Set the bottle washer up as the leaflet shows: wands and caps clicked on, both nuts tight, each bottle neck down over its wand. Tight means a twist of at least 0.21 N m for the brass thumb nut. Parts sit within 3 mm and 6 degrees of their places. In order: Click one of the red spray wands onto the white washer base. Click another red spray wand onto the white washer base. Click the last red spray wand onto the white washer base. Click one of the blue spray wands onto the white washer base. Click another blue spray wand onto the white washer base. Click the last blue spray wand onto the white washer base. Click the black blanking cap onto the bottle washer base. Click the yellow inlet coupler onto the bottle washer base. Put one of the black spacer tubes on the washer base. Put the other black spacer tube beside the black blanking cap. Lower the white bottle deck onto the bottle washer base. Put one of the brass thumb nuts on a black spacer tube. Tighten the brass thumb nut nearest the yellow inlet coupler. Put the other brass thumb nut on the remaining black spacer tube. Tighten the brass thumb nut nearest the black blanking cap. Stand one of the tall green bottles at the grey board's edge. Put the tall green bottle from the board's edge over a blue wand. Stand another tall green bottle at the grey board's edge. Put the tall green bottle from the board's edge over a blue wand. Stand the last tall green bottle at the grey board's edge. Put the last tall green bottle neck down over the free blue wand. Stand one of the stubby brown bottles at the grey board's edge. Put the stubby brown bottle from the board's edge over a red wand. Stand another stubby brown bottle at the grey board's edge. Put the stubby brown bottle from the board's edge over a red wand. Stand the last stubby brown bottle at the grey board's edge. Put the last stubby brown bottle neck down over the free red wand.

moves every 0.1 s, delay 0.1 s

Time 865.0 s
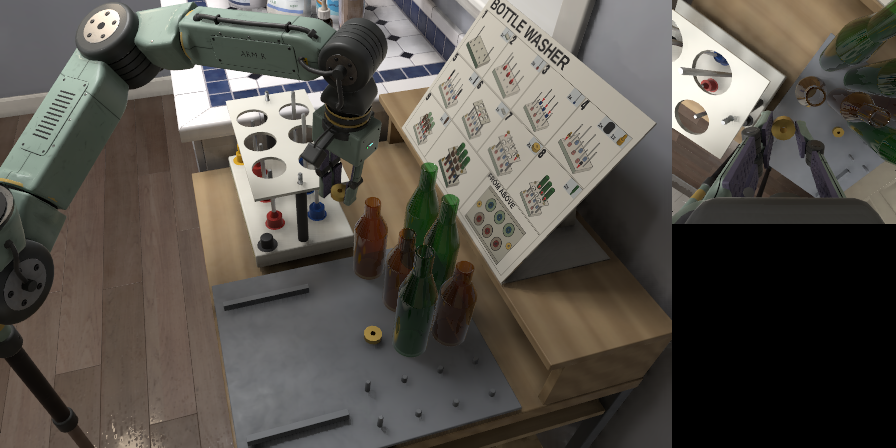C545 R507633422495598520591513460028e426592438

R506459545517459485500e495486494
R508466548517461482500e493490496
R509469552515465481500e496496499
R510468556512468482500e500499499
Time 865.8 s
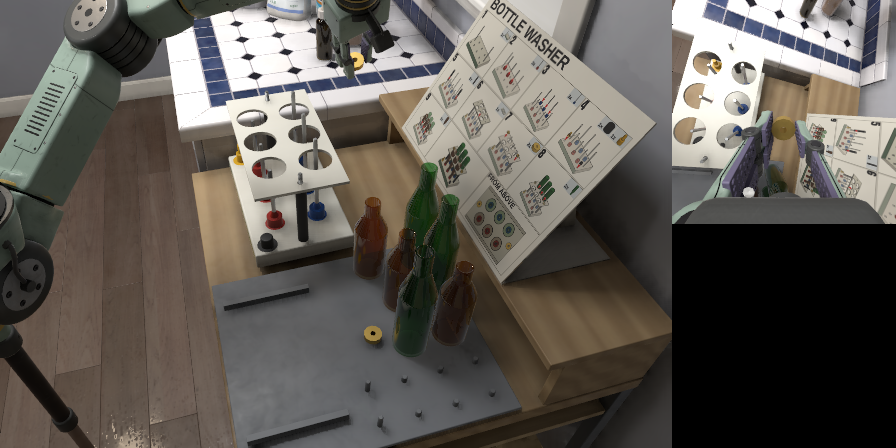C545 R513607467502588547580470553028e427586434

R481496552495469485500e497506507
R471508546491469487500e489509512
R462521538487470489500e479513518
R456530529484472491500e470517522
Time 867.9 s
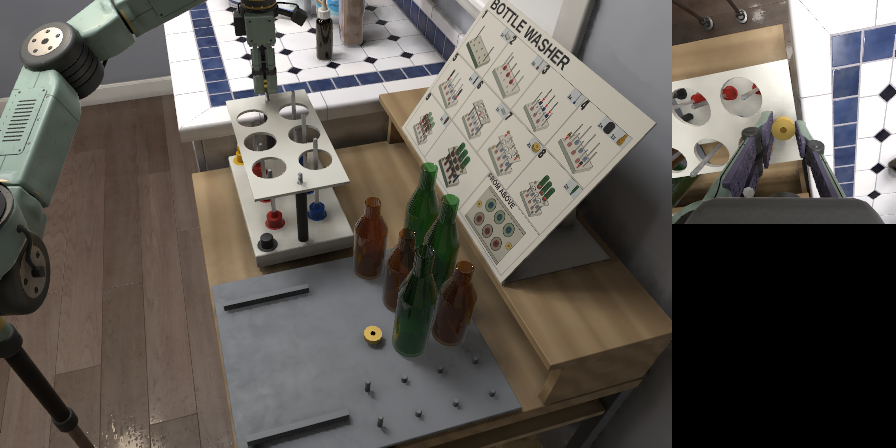C545 R470640495499600499489500599028e396607452

R501505500
R500506500
R500506500
R500506499
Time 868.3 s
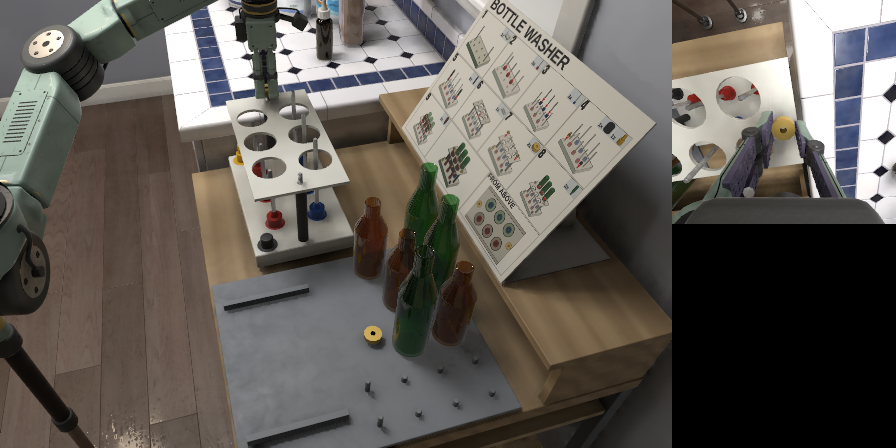C545 R470642494500600500489500599028e396609452

R500506499
R500505500
R501505500
Re499500500
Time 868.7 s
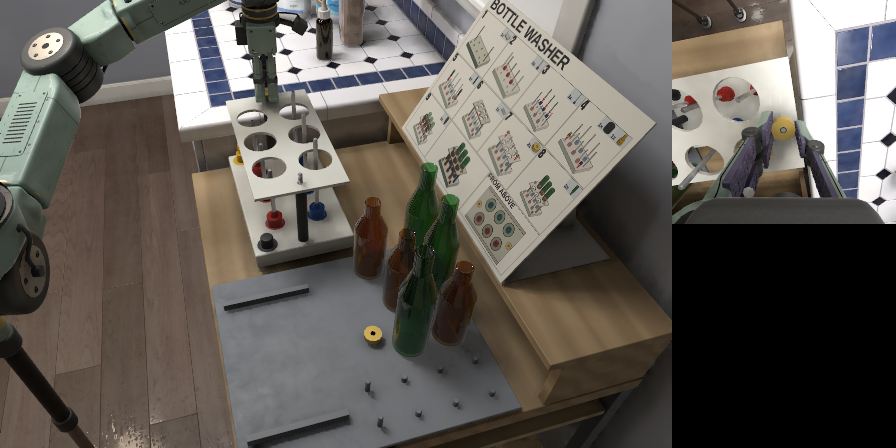C545 R470644494500600500489500599028e395610452

R500500500
hold
hold
hold
hold
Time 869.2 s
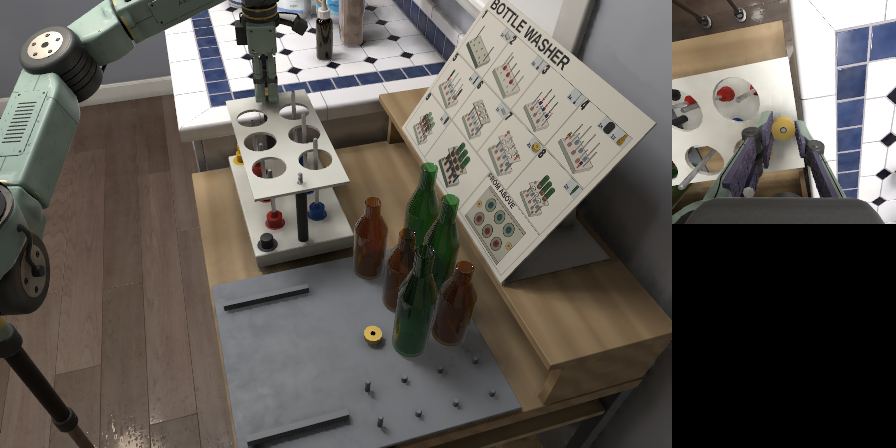C545 R470644494499600500489500599028e395609452

hold
R501500500500523499500e499495499
R501500500500545499500
R500501500500553500500e499501500
R500501500500553500500
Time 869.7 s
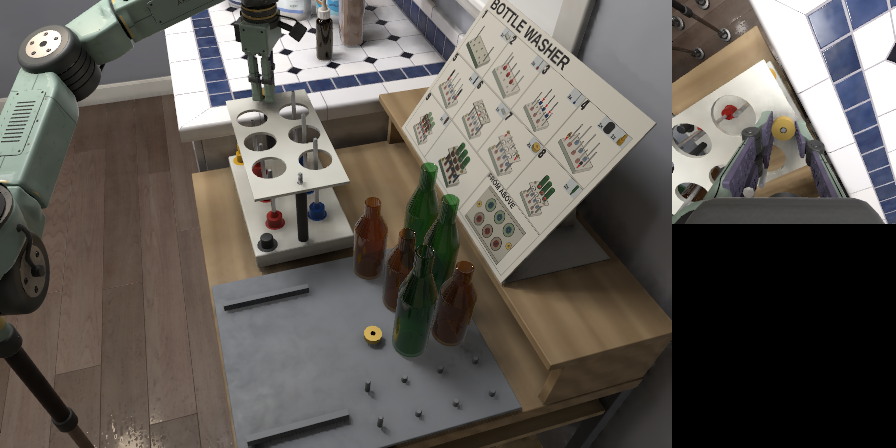C545 R470644494500600500542500591028e395608452

R500501500500553500500
R500501500500553500500e502504502
R500501501500553500500
R500501501500554500500e499493498
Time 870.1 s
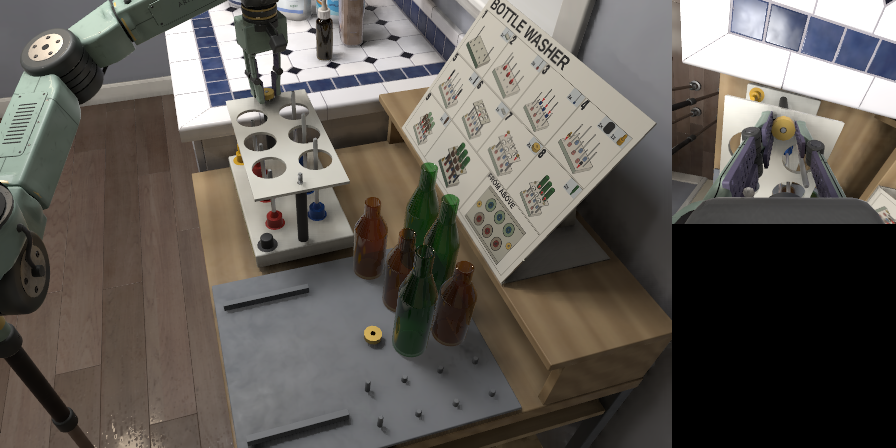C545 R470644494500600500595500531028e395611453

R500501501500553500500
R500501501500553500500e500499500
R501501501500552500500
R501501501500552500500e501502500
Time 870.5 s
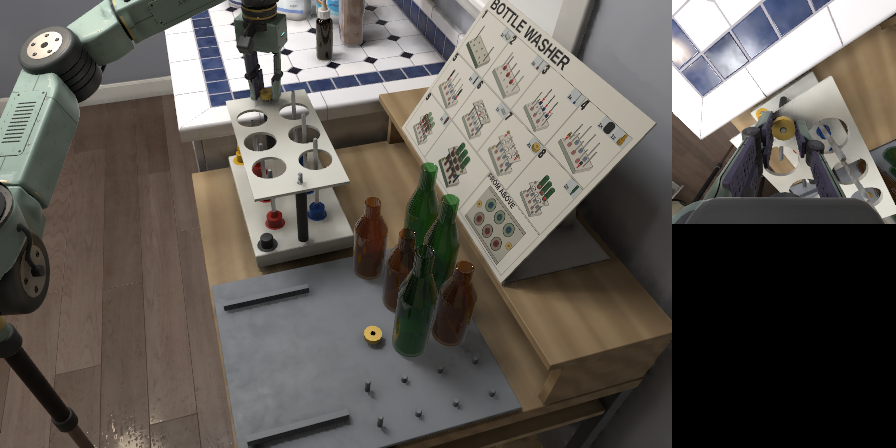C545 R470644494499600500588500453028e395610453

R501500501500553500500
R501500501500553499500e499497499
R501500501500553499500e498493498
R501500500500553499500
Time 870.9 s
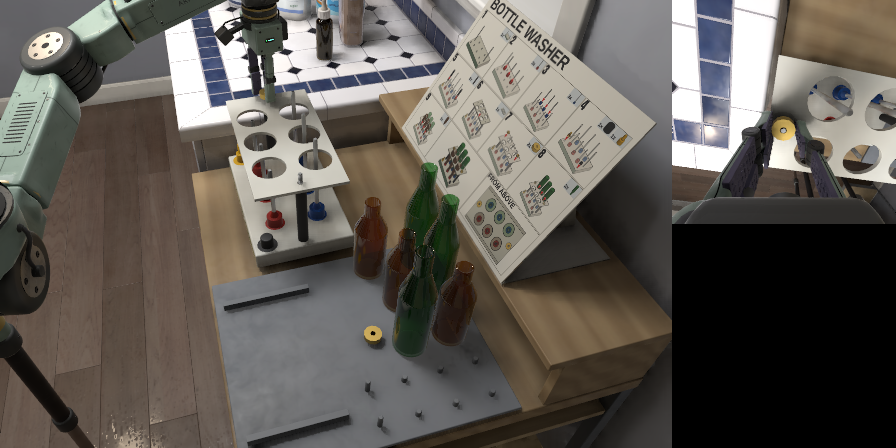C545 R470644494499600500516500401027e395609452

R501500500500553499500e500503501
R501500500500553499500
R501500500500553499500e501505502
R502500500500553499500e499497499
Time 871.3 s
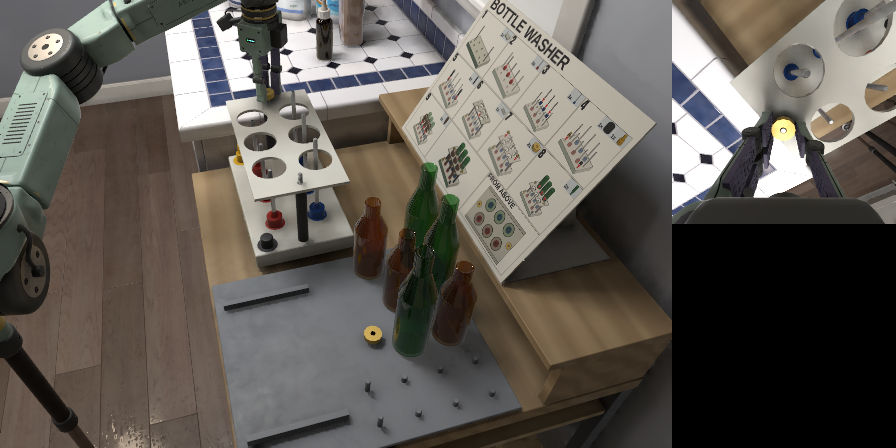C545 R470644494500600500447500415027e395610453

R502500500500552499500e499492498
R502500500500553499500
R501500500500553499500e500502501
R501500500500553499500
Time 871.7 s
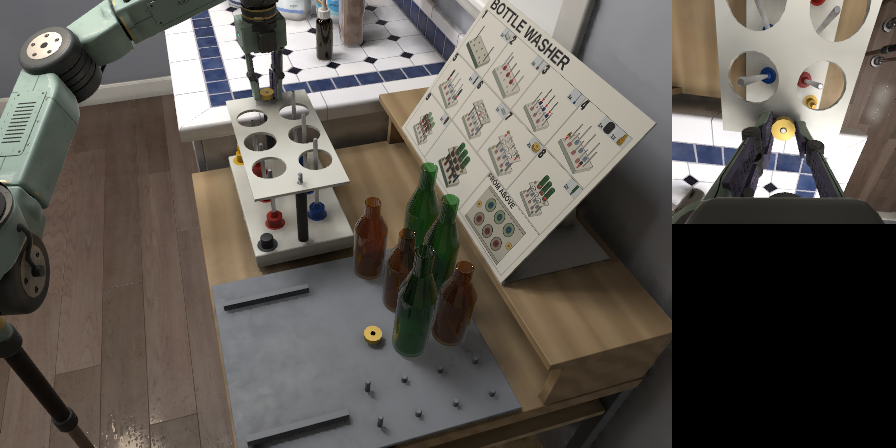C545 R470644494500600500402500480027e395609452

R502500499500553499500e500504501
R502500499500554500500
R502500499500554499500e502504502
R502500499499550499500
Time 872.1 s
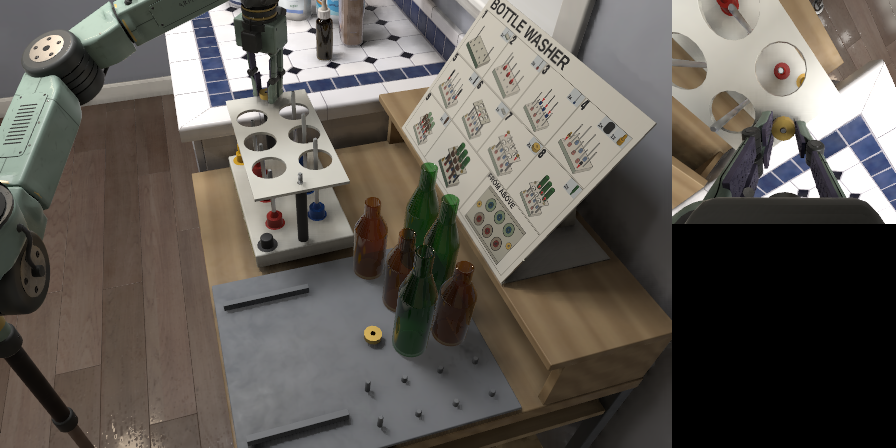C545 R470644494500600500418500557027e395611453

R501500499499530500500
R501500499499511500500
hold
R501500499500500499500
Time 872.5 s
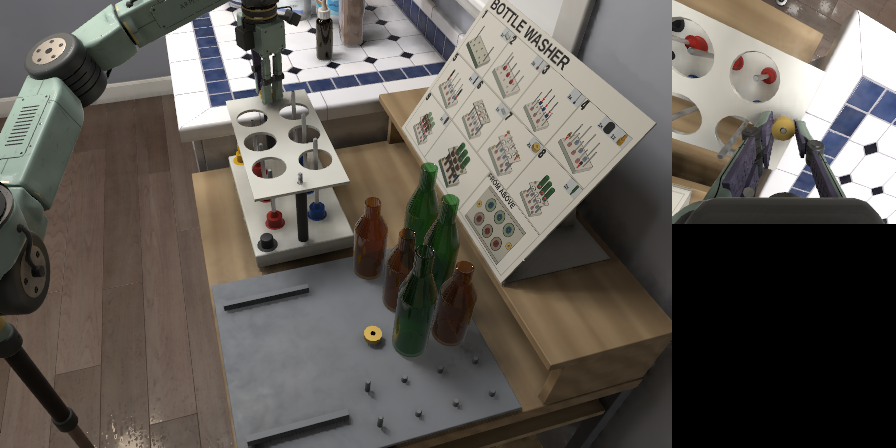C545 R470644494499600500436500577027e396612453

hold
hold
R501500499499500500515
R501500499499500500510
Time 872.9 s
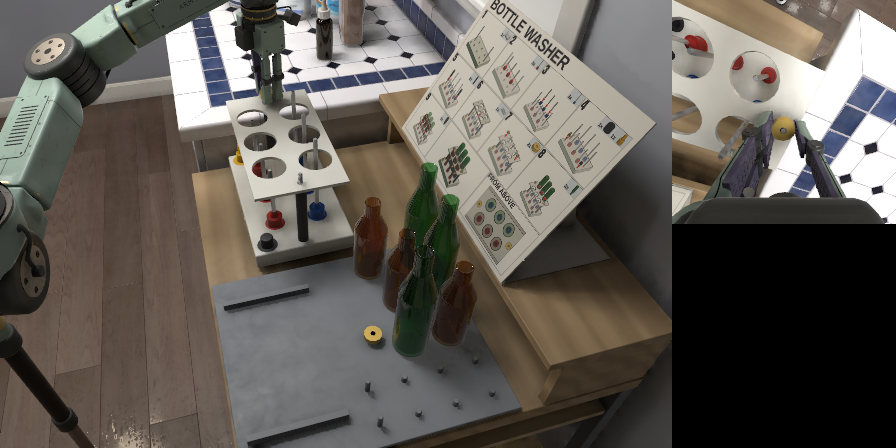C545 R470644494500600500437500577028e395612453

R501500499
hold
R500500500500496500500
R500500500500477500500e499495499
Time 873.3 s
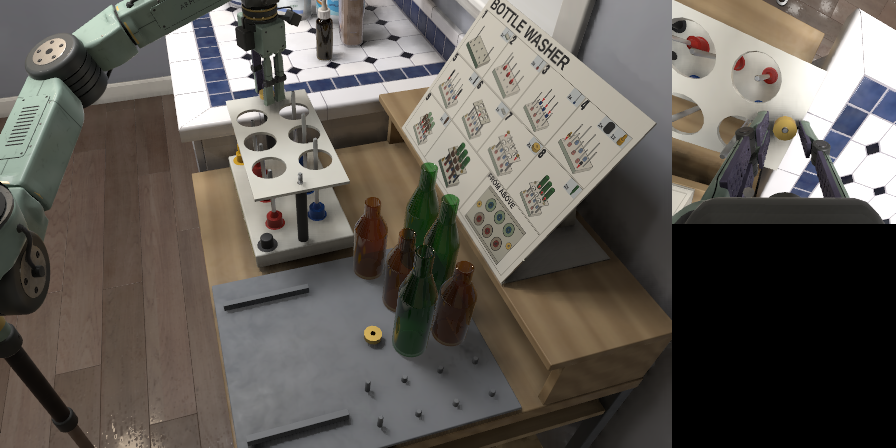C545 R470644494500600499431501573038e396612453

R500500500500457500500e497488497
R500499501501449500500e496484495
R499500501500446500500
R499500500500446500500e499492498
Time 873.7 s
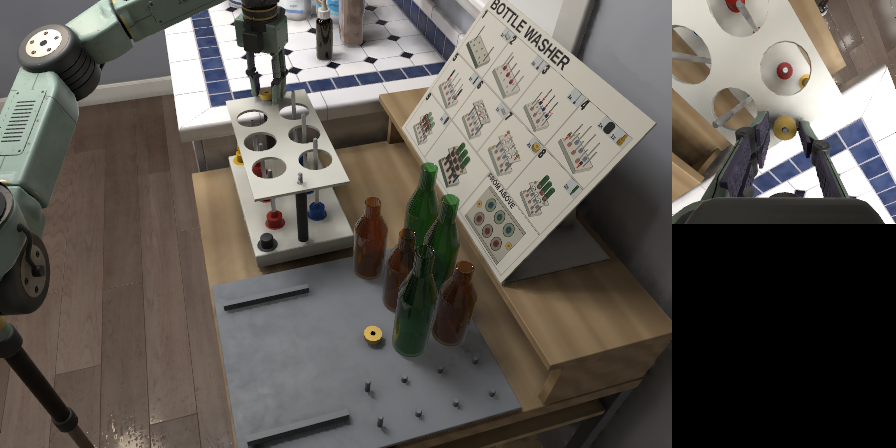C545 R470644494500600500401500514038e395608452

R500500500500446500500
R500499499500446500500e498492497
R500500500500448500500
R500499500500447500500e500493498
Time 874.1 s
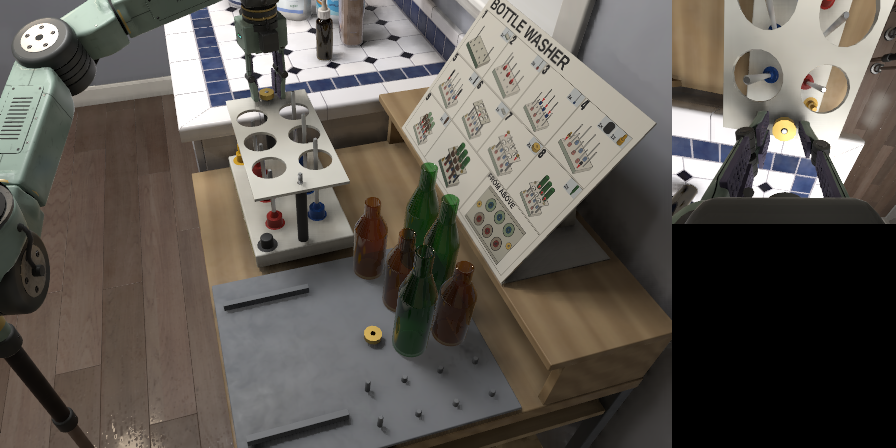C545 R470644494500600500422500438038e394604451

R500500500500446500500
R500500500500447500500
R500500500500446500500
R500500500500447500500e500495498
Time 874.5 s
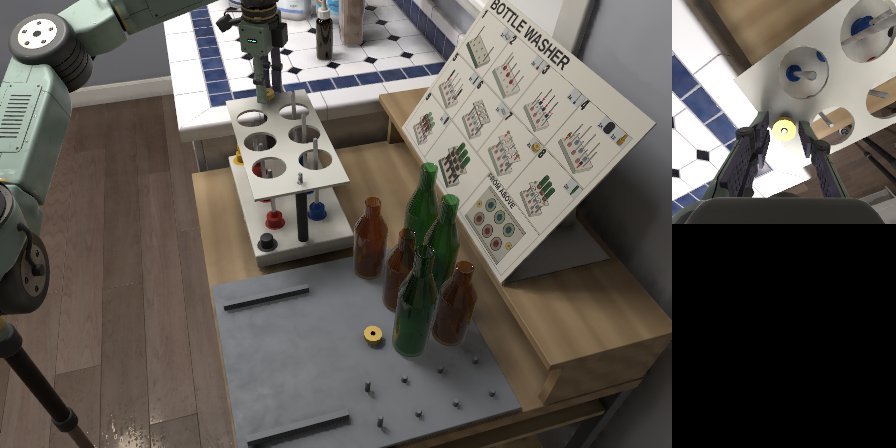C545 R470644494500600500503500400038e394603450

R500500500500446500500
R500500500500447500500e500492497
R500501500500448500500
R500500500500447500500e501492497
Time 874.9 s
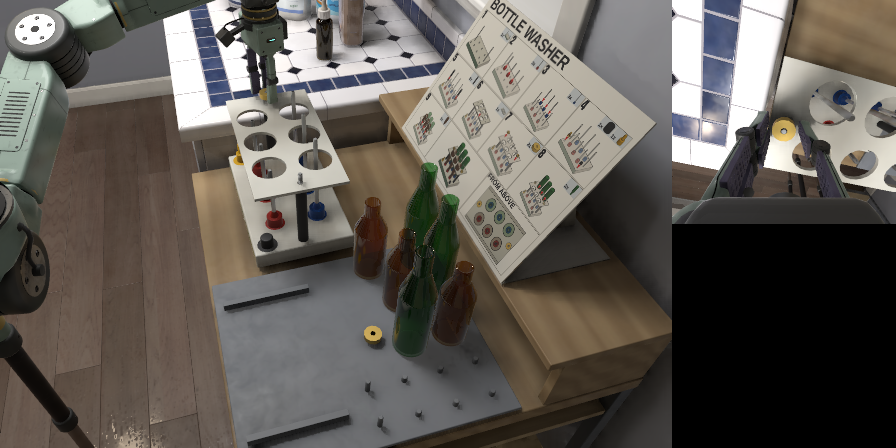C545 R470644494500600500568500426038e394600449

R500500500500447500500
R500500500500446500500
R500500499500446500500
R500500500500446500500e500503501
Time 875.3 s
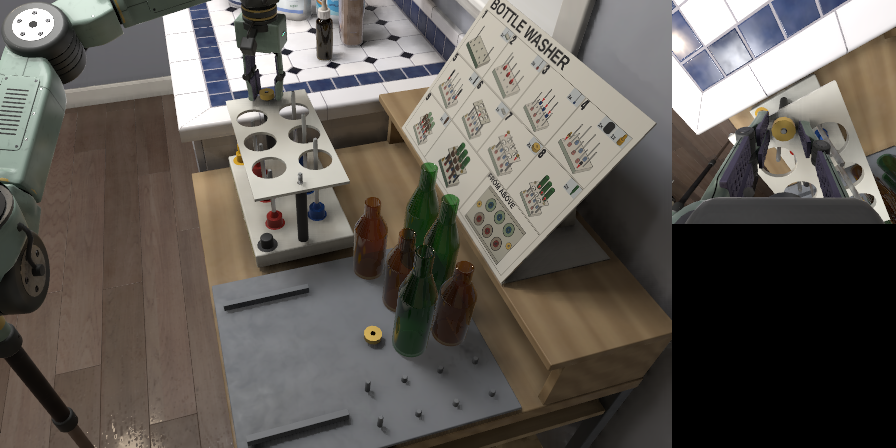C545 R470644494499600500600501499038e394597448

R500500500500447500500
R500500500500446500500
R500499500500447500500e500501501
R500500500500448500500
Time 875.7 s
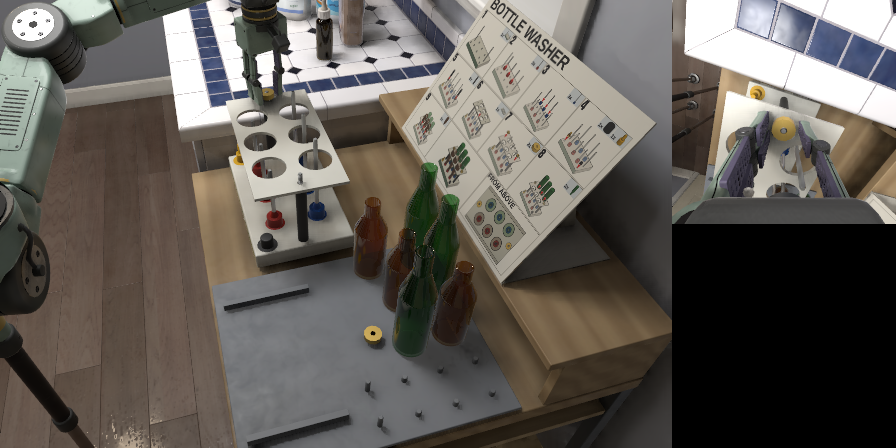C545 R470644494500600499570501572038e394598448

R500501500500446500500
R500500500500447500500e500501501
R500499500500450500500
R500500500500469500500
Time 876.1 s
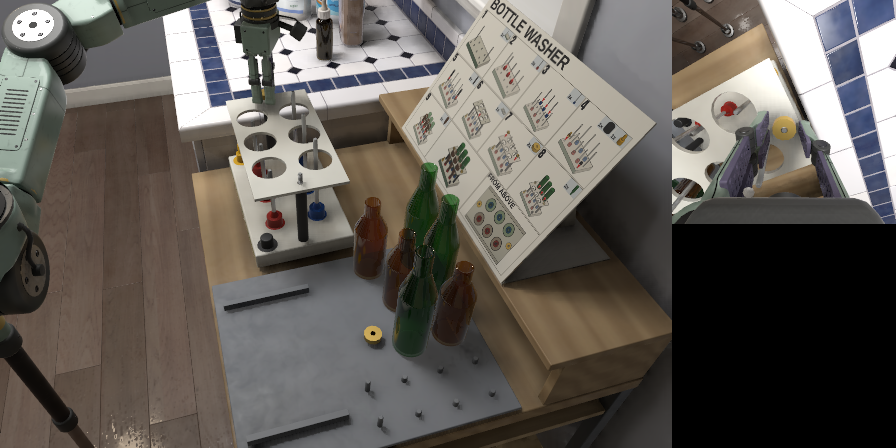C545 R470644494500600499498501600038e394598448

R500500500500489500500
hold
hold
R500501500500523500484
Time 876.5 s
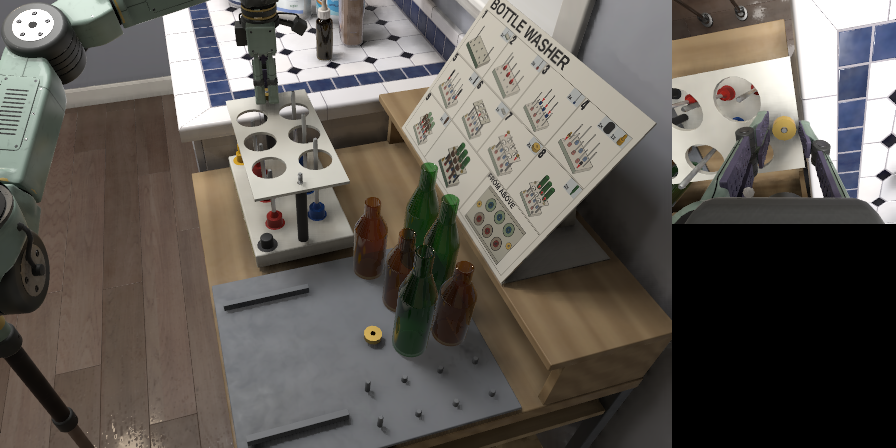C545 R470644494500600499493501600038e394598448

R500501500500545500500
R499500500500552500500e500507503
R499500500500552500500
R500500499500554500500e500505502
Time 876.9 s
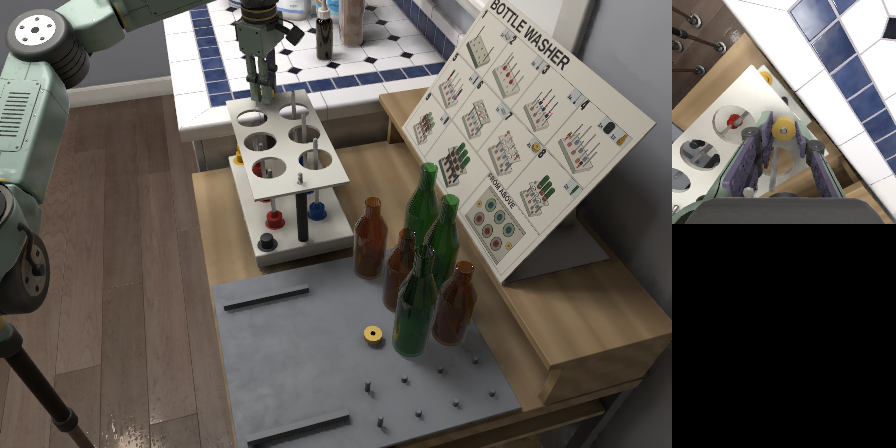C545 R470644494500600499566501575028e394602450

R500500499500554500500
R500500500500553500493
R500500500500552500504e501506502
R500500500500553500500
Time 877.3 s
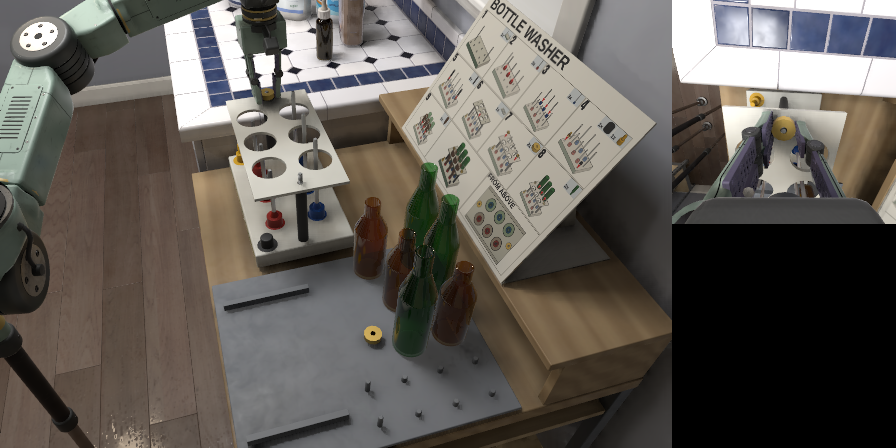C545 R470644494500600500600500504027e394605451

R500500500500553500500e501505502
R500499500500554500500
R500499500500553500500e501504501
R500499501500552500500
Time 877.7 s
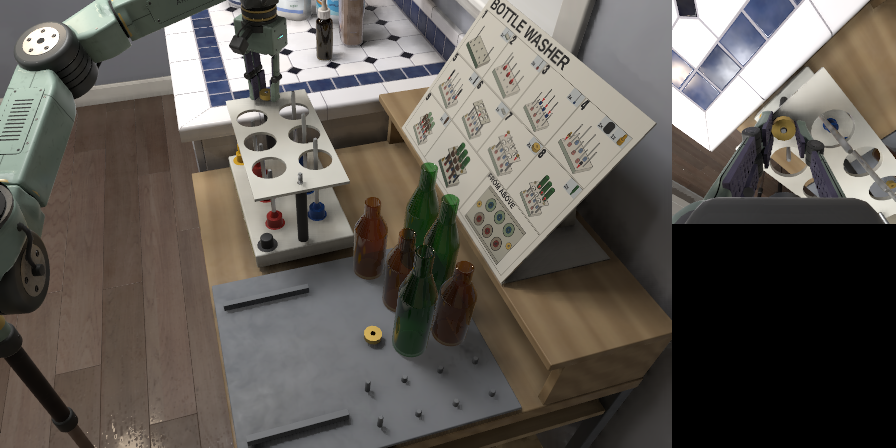C545 R470644494499600500578500438027e394607452

R500500501500553500500e501504501
R500500501500553500500
R501500500500552500500e501504501
R501500500500552499500
